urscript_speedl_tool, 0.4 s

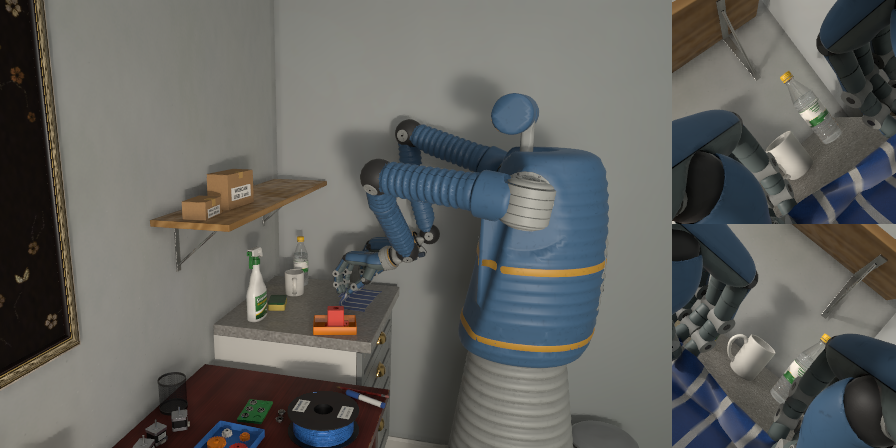R 131 691 2189, -43 89 17, -88 -45 15, 0, tips 27 66 195, 38 88 199, 7 83 197, -22 83 194. L 48 693 2020, -42 89 17, 75 44 -50, 0, tips 27 -66 196, 37 -88 199, 7 -84 197, -22 -84 194. Camera 1637, 0 21 98, 100 0 0

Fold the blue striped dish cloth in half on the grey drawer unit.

speedl(in_tool([0.005, -0.034, 0.035, -0.23, -0.04, 0.04]), a=5) # right
rq_move(255) # right
set_thumb([0.000, 0.000, 0.000]) # right
set_index([0.000, 0.000, 0.000]) # right
set_middle([0.000, 0.000, 0.000]) # right
set_ring([0.000, 0.000, 0.000]) # right
speedl(in_tool([0.003, 0.024, 0.036, 0.23, -0.04, 0.04]), a=5) # left
rq_move(254) # left
set_thumb([0.000, 0.000, 0.000]) # left
set_index([0.000, 0.000, 0.000]) # left
set_middle([0.000, 0.000, 0.000]) # left
set_ring([0.000, 0.000, 0.000]) # left
